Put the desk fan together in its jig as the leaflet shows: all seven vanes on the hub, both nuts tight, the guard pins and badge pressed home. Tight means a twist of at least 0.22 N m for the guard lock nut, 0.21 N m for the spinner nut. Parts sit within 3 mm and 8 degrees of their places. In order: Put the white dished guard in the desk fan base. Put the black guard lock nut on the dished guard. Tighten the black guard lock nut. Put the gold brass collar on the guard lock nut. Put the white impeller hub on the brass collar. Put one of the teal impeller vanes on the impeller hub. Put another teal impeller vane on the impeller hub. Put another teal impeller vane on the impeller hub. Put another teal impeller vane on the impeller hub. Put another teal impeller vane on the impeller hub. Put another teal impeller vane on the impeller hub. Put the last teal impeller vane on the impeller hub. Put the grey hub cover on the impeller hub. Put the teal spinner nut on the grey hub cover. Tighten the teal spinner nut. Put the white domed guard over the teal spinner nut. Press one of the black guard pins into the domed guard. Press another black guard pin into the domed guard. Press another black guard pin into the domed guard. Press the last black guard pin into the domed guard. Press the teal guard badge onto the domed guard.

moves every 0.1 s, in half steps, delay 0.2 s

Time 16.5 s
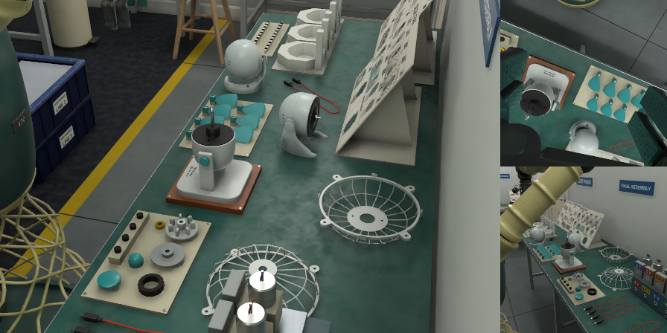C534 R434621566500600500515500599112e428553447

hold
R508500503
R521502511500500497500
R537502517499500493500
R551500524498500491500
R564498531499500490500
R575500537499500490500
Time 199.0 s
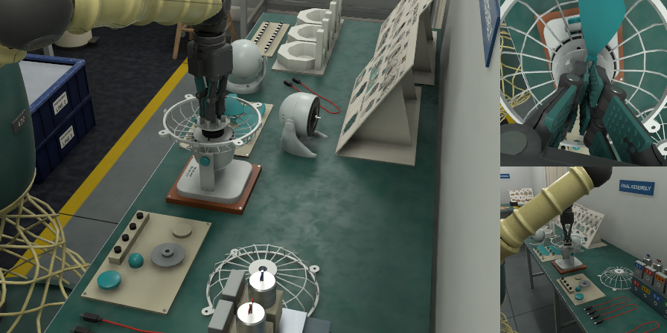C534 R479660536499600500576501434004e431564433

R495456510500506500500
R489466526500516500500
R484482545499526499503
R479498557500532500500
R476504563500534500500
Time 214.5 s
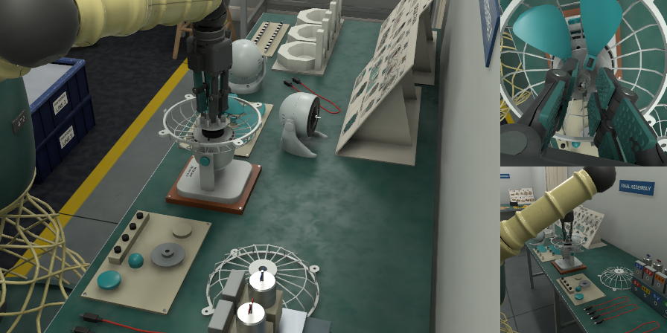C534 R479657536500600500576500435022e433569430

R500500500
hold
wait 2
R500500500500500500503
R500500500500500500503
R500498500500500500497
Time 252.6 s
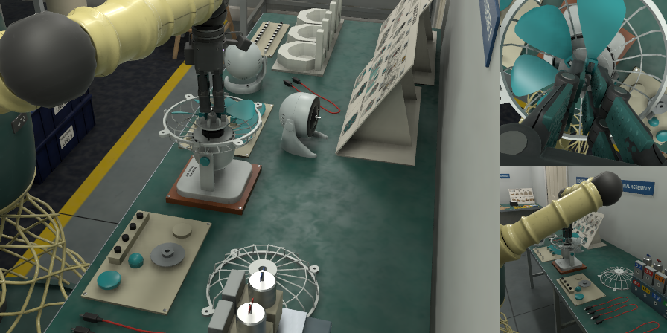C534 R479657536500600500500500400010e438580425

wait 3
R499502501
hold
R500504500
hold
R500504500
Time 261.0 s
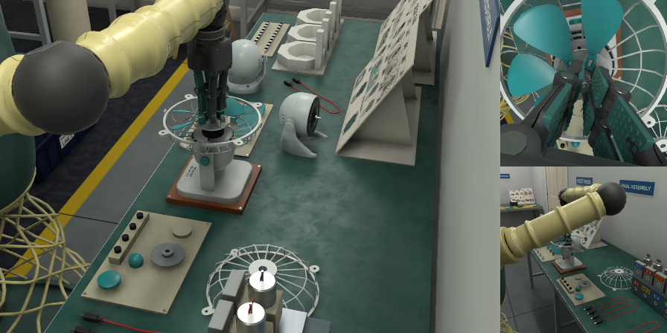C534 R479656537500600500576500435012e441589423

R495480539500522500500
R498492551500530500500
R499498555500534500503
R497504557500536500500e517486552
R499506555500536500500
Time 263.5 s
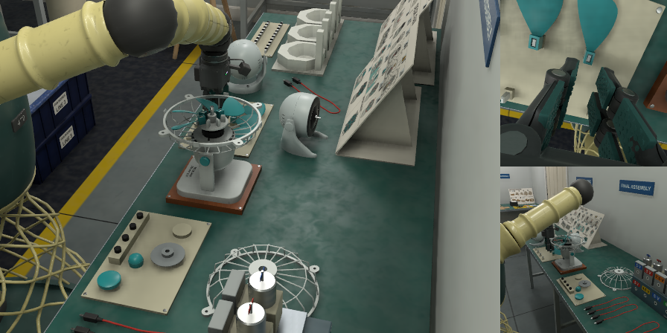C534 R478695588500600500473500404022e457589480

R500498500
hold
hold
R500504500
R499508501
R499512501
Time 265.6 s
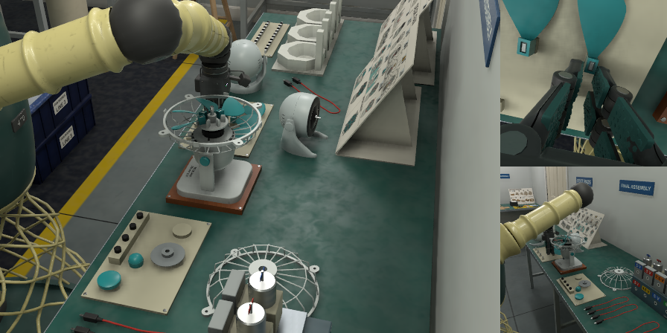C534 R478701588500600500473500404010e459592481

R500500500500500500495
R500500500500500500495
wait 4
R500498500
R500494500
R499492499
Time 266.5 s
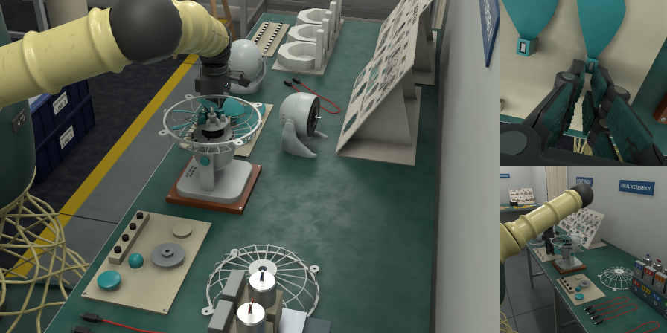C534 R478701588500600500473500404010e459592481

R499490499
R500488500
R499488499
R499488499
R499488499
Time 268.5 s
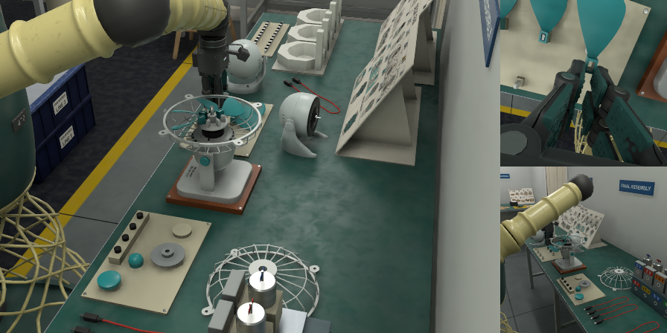C534 R477680587500600500473500404010e454581477

R505412490
R505412485500498500500
R505426463500494500500e482478457
R503442441499492501500e482486438
R502456425499490501500
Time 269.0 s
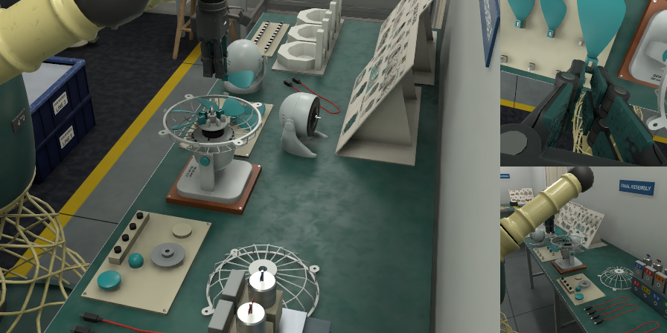C534 R478657582501600500475500403010e448572469

R502464419500488500500
R501476415500488500500
R501488409499488501500
R502498407499488501500
R501502409499490501500
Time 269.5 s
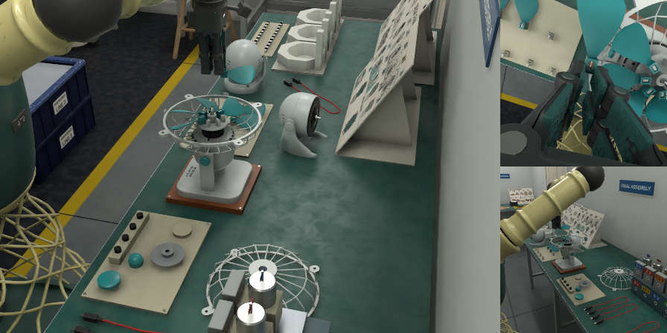C534 R479648559500600501486501401010e442570447

R500504416499492501500e478518425
R499506428499494501500
R501512445499494501500
R502518463
R501522483499498499500
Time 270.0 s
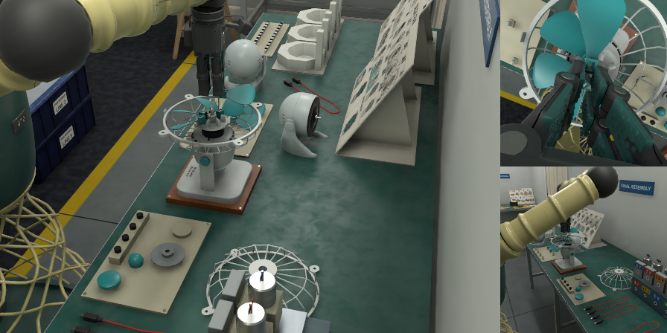C534 R479649539500600501493501400010e436573430

R499522496
R499514501
hold
hold
hold
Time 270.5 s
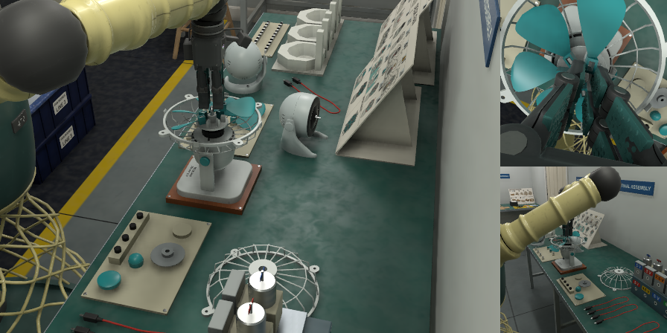C534 R479654536500600500494500400010e435576426

hold
R499502501
R497506503
R498508504
R500506506
R501506504
R501506501
R500504500
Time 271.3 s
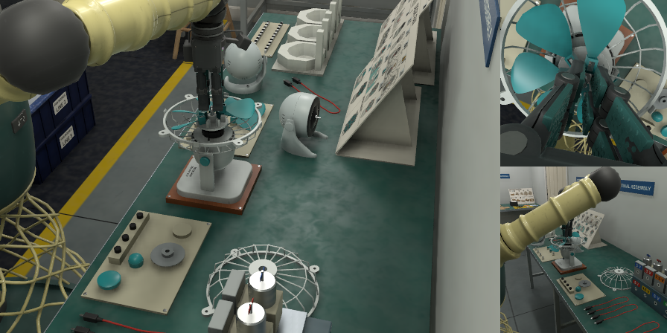C534 R479656537500600500494500400010e436576426

R499502501
R499502501
hold
hold
hold
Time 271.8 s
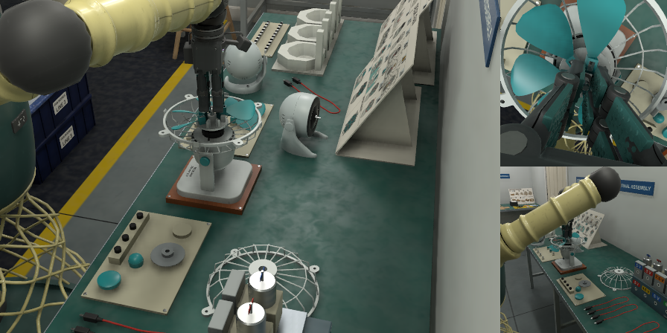C534 R479657537500600500494500400010e437576427

hold
R499502499
hold
R500502497
R500502500
R500504500
R500504500
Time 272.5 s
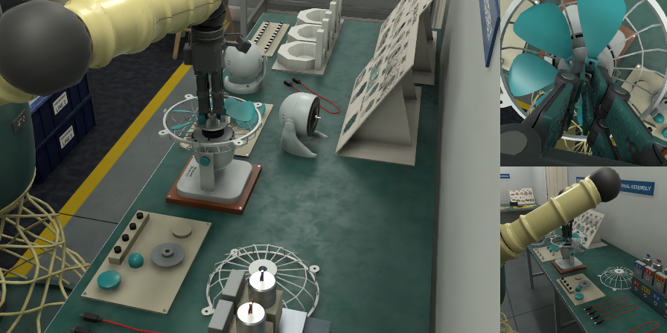C534 R479657536500600500494500400010e436577426

R499504499
R499504499
R500504500
R499506501
R499506501
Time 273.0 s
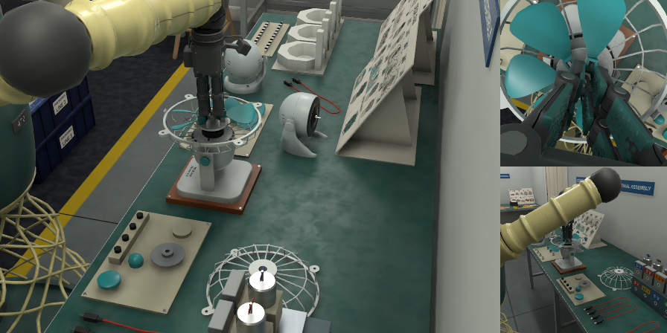C534 R479658536500600500494500400010e437577426

R500506500
hold
hold
hold
R500500503500480500500
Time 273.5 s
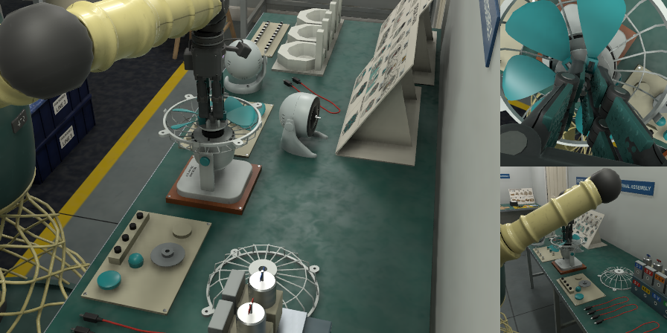C534 R479660536500600500494500400010e437578426

R500500503500460500500
R500500500500452500500e509524492
R500500500500452500500e510526491
R500500500500452500500
R499500501500452500500
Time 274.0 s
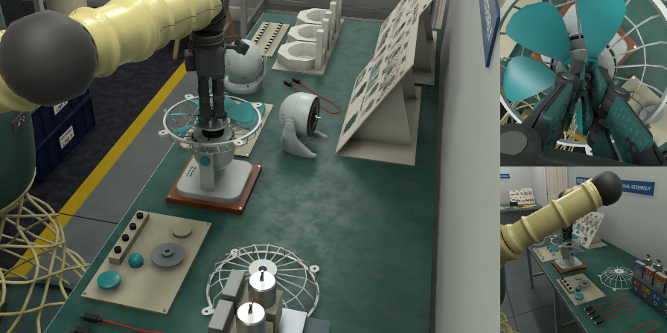C534 R479660536500600500519500402010e438581425

R499500501500454500500
R499500501500454500500
R499500501500452500500
R499500501500456500500
R500500500499474501500
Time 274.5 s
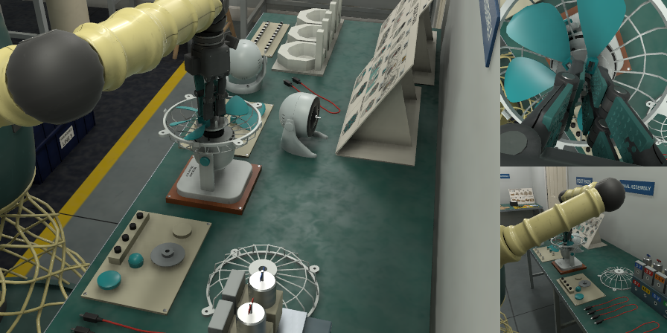C534 R479660536500600500564500423010e440586423

hold
hold
R499500501500500500500
R500500500501500499514
R500500500500500500509
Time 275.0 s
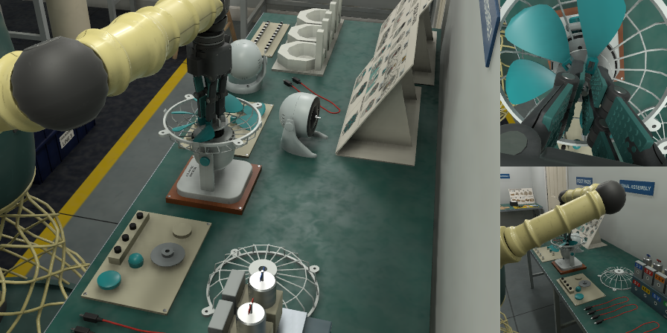C534 R479660536500600500576500435010e441587423

hold
R499500501500500500500
hold
R500500500
hold
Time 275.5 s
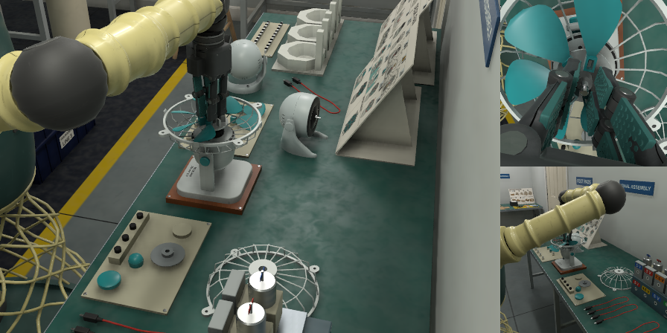C534 R479660536500600500576500435019e441587423

hold
hold
R501496501
R501494501500500500503
R501492501500500500503
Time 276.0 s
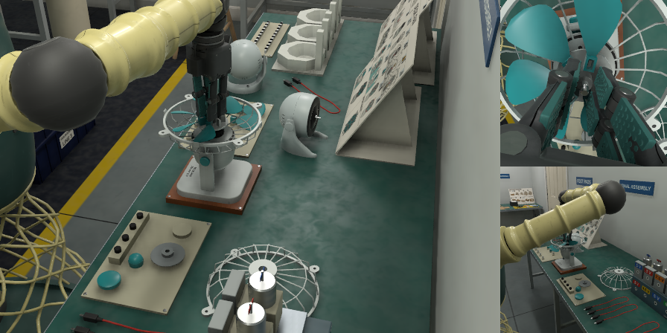C534 R479660536500600500576500435019e441587423

R500492500
R500494500500500500496e501504499
Re501506499
hold
R500498500500500500492
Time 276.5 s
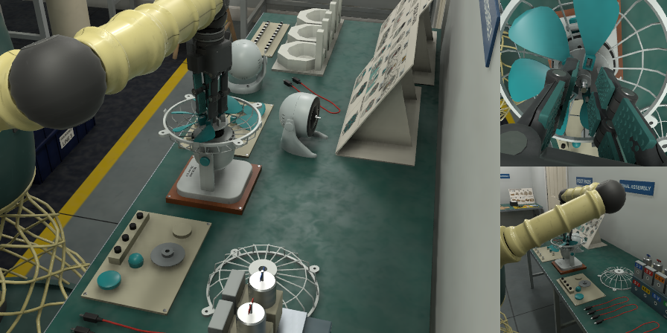C534 R479658536500600500576500435018e441587423

R499498501
hold
hold
hold
hold
R500500500500500500503
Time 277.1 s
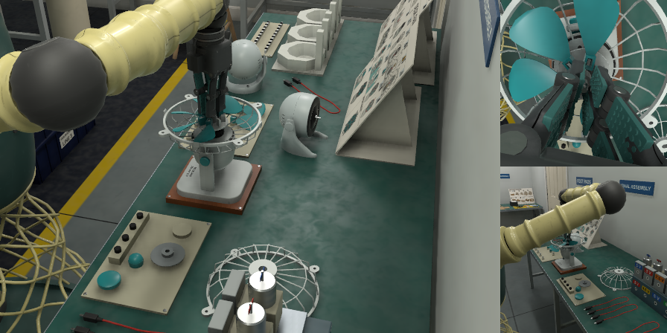C534 R479658536500600500576500435010e440587423

R500500500500500500503
R500500500500500500503
R501500501500500500495
hold
hold
hold
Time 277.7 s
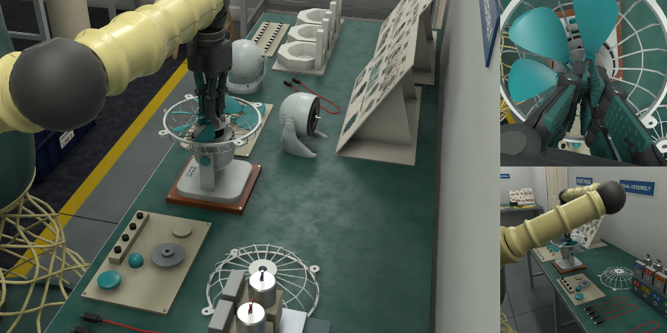C534 R479658536500600500576500435005e441587423

hold
R499500501
R499504501
R500506500
R500508500
R500506500
hold
R499502501
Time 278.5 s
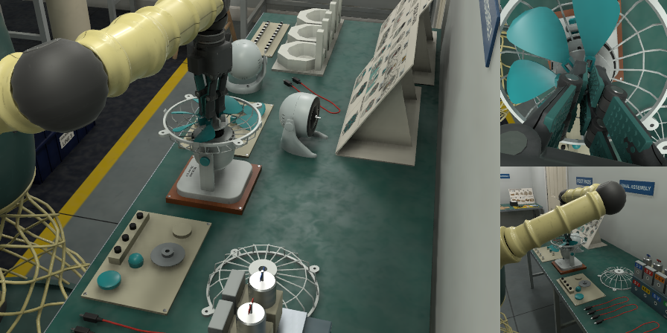C534 R479659536500600500576500435005e441588423

hold
R500502500
R500504500
hold
R499504501
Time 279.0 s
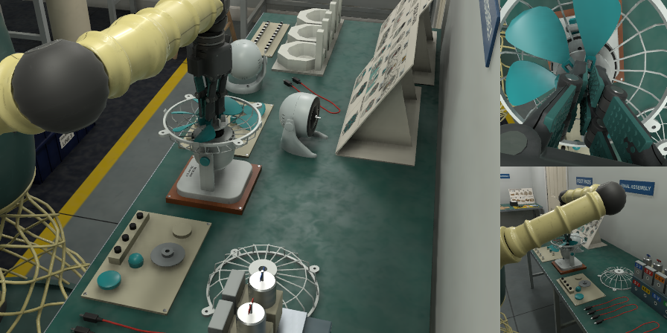C534 R479660536500600500576500435005e441588423

R499506501
R499508501
R500500500
R499500501
hold
hold
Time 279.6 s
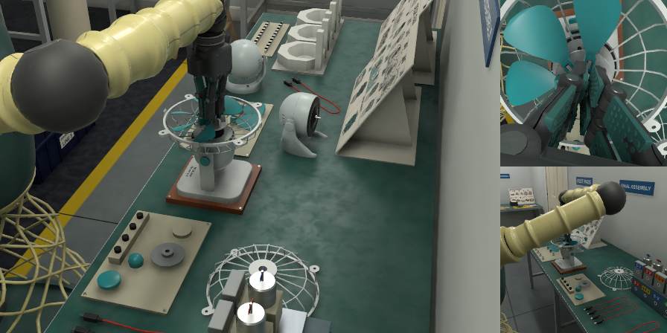C534 R479660536500600500576500435005e441588423

hold
hold
R500488500500500500503
R501474501500500500507
R500460503
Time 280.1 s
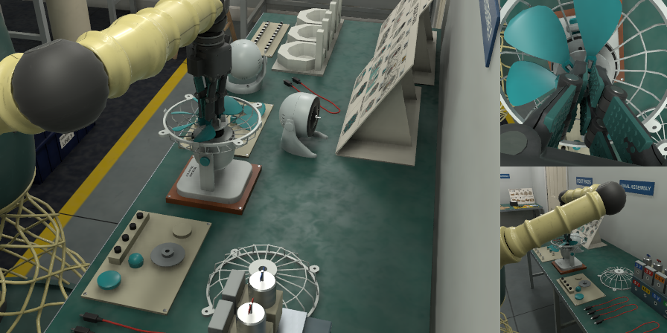C534 R479660536500600500576500435005e441588423

R500454506500504500503
R502462520500512500500
R504476537500522500500
R502490552500528500500
R500500559500532500500
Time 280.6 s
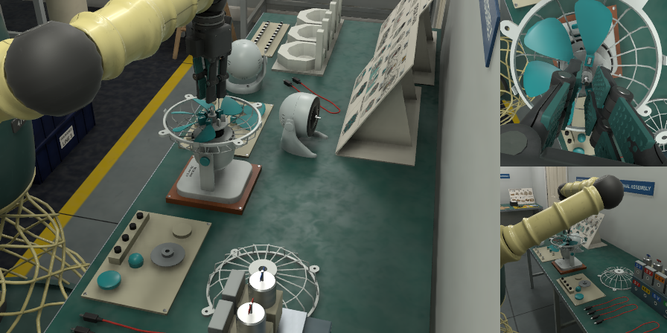C534 R479649541500600501569500428015e440582427

R499506561500534500500e518486559
R500506562500536500504e518488559
R499506561500534500500
R502506558500534500503
R503506560500534500500
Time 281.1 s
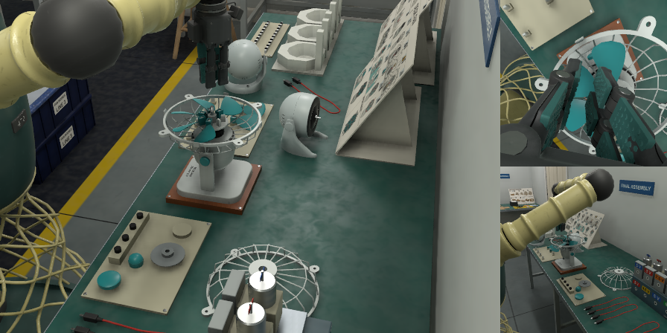C534 R479650556499600500546500411018e444578440

R506504560501534499500
R504506561500534497500
R501510561499534499500
R501518561500532500500
R506526560501530499505
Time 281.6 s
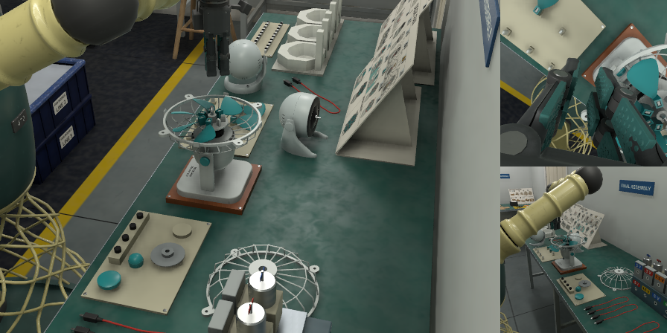C534 R480652574500600499511499401020e447573461

R506540560501526499500
R503552560501522499500
R503562560501520499497
R503564562501520499500e520534563
R503568560500518500500e520538563
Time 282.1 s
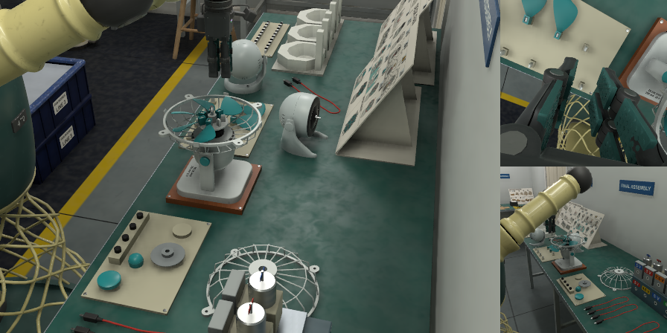C534 R482664591500600500487500401023e451576479

R503574554500516500500
R504576537501512499500
R502578520
R503572506501502499500
R503564500
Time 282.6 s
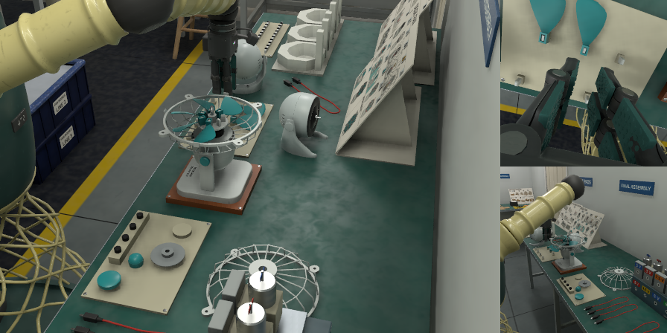C534 R483685603500600500474499404022e456586493

R501548501
R499534501
R497516500
hold
hold
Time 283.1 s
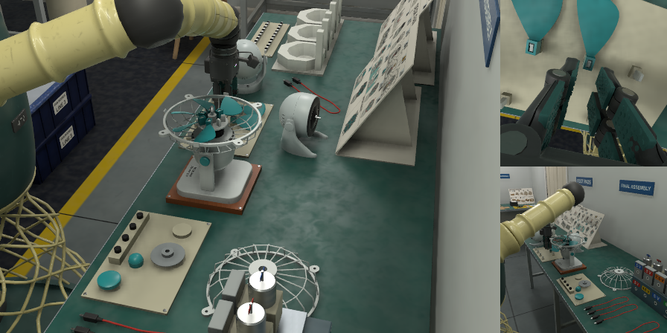C534 R483697603500600500473500404022e458592495

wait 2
R499502501
R499506501
R499510501
R499512501
R497514500
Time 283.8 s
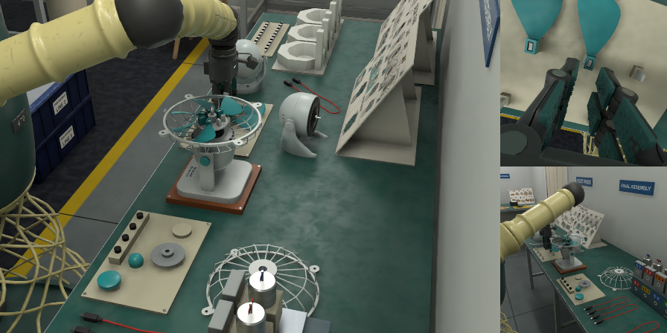C534 R483697603500600500473500404022e458592496

R497514500
R499512501
R500510500
R500504500
hold
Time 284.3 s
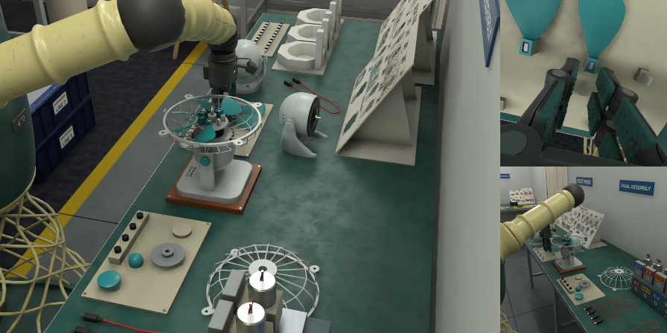C534 R482701604500600500473500404022e458594497

hold
hold
R500500500500500500491
R499500499
hold
hold
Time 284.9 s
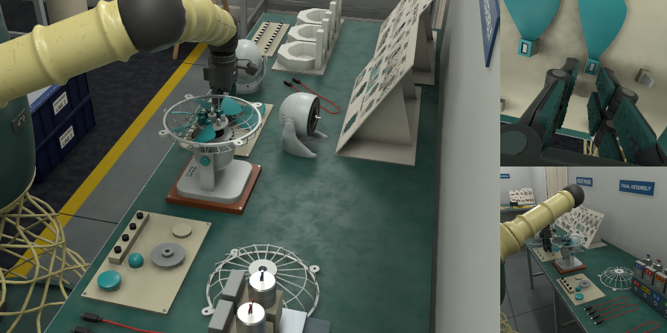C534 R482701604500600500473500404014e459594496

R500500500500500500495
hold
R500500500500500500495
R500500500500500500495
R500500500500500500495
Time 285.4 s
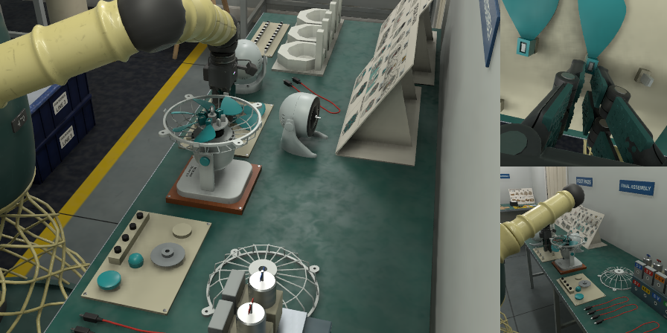C534 R482701603500600500473500404010e458594496

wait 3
R500498500
R500494500
R500490500
R500488500
R500488500
R500490500
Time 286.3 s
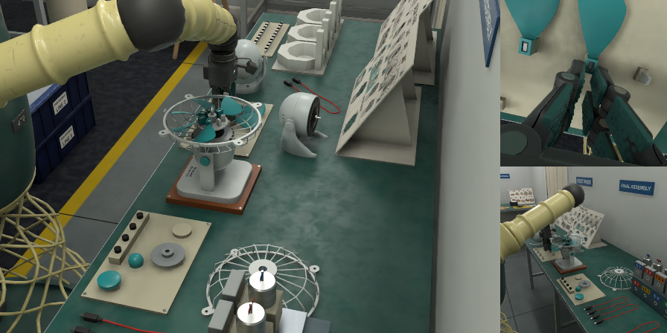C534 R482700603500600500473500404010e458594496

R501490499
R501488499
R501488499
R500490500
R499490501
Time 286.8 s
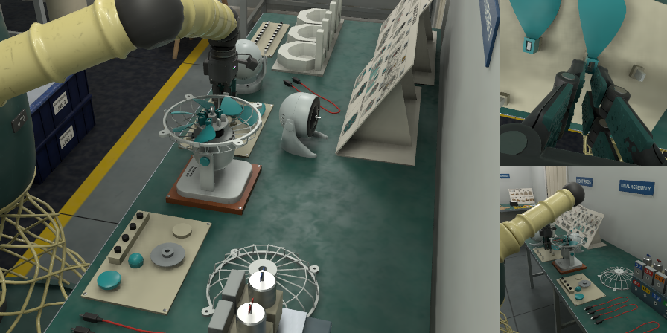C534 R482697603500600500473500404010e458592495

hold
hold
hold
R500490500
R499476501
R497462500
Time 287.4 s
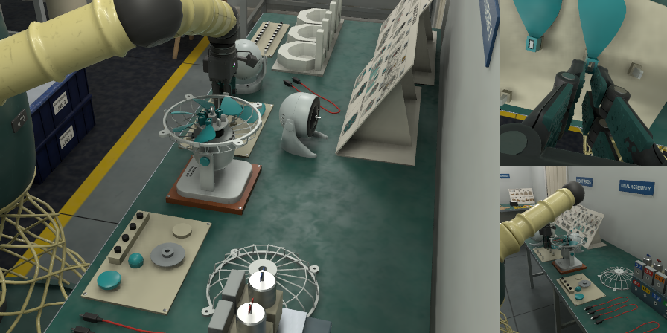C534 R482695603500600500473500404010e458591495

R497452497
R498442491
R498432486
R500420479
R498412474
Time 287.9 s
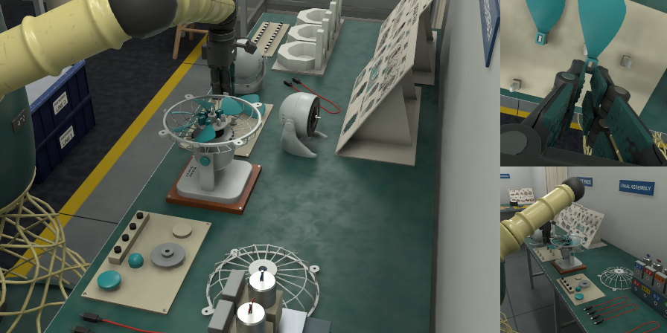C534 R482682602500600500473500404010e455583491

R497410473
R496414469
R496428457499496501500
R496444445499494501500
R495462429500494500500
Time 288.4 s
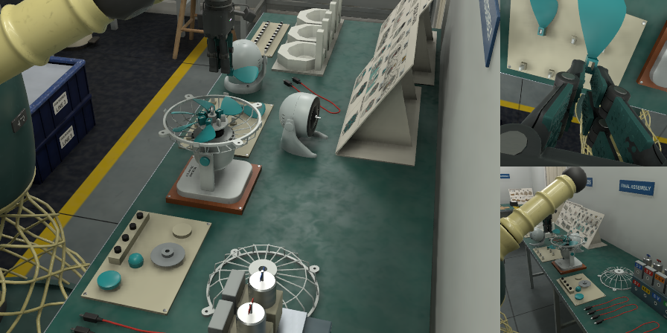C534 R481659594501600500474500404010e449572480

R495474418500492500500
R494478411499490501500
R497480408499490501500
R497486408499488501500
R496492409499486501500
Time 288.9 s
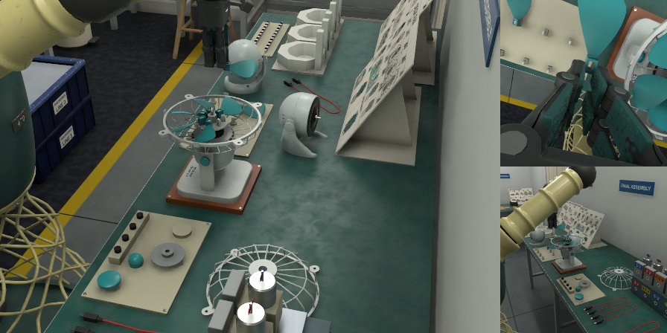C534 R480650573501600500482500402010e443568458

R499500409499484501500e481516414
R500504411499482501500
R501508418499484501500
R500508429500486500500
R500510446500488500500
